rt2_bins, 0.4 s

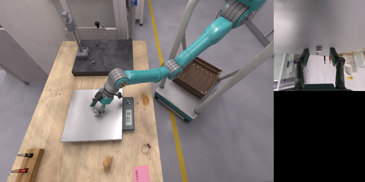R 1158 -250 984, 66 -19 -73, 27 96 0, 58. Camera 1205 74 1610, -39 -33 -86, -67 74 3

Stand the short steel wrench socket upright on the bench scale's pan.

0 107 134 161 128 128 128 102
